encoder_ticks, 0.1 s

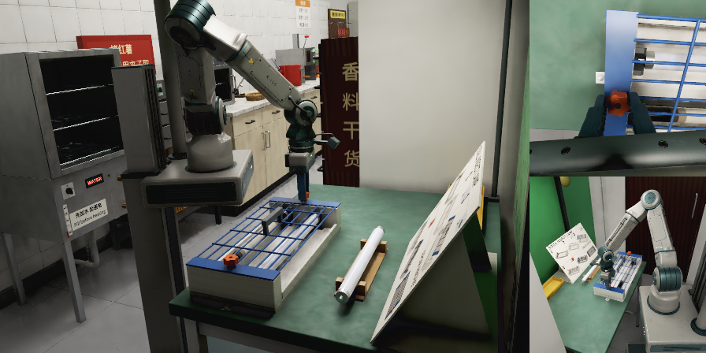R joints 87 45 66 136 -66 45 -138, 350 -186 88, -1 -1 -100, -23 -97 1, 28. Torso joints 571. Base. Camera 360 -1363 485, -9 96 -28, 99 8 -7
3040,2556,2799,3594,1296,2564,474,28,571,0,0,2048

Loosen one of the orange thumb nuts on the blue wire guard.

3033,2543,2789,3593,1311,2553,545,44,571,0,0,2048
